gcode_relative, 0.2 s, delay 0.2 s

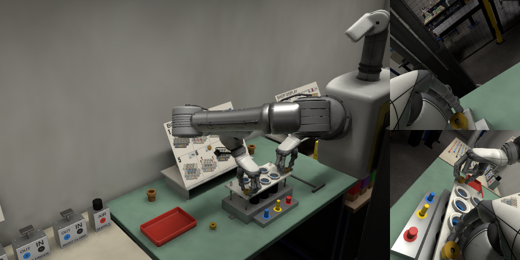R 400 -136 146, -1 -1 -100, 21 98 -1, 21, tips 15 30 134, 26 69 135, 6 67 134, -12 47 60. L 400 124 148, 0 -1 -100, 100 9 0, 22, tips 15 -31 134, 26 -69 136, 6 -68 136, -11 -46 60. Base. Camera -432 1122 1016, 69 -59 -42, -66 -75 -1

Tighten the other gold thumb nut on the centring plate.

T1 G91 G1 X0.6 Y-0.5 Z0.1 A-0.1 B-0.2 C-5.9 S6.4
T2 G91 G1 X0.0 Y0.0 Z0.0 A0.2 B-0.1 C-9.0 S6.8
